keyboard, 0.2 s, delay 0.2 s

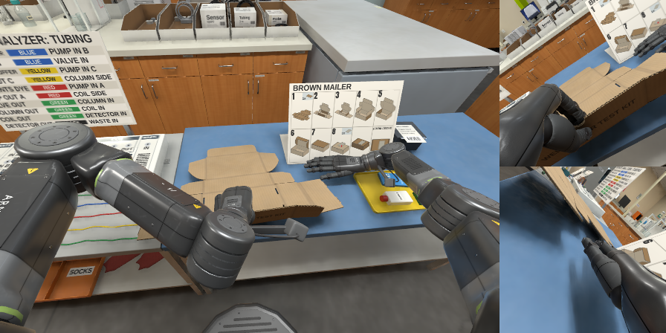R 299 607 479, -32 95 7, -93 -32 19, 30, tips 56 104 75, 27 144 97, 5 153 102, -18 145 98, -40 121 88. L -4 432 236, 13 98 18, 7 17 -98, 0, tips 14 -39 124, 19 -52 126, 4 -52 126, -13 -49 122, -26 -49 109. Base. Head -3 46. Camera 1399, 0 74 67, 100 0 0

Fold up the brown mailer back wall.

R> x1 L> l1
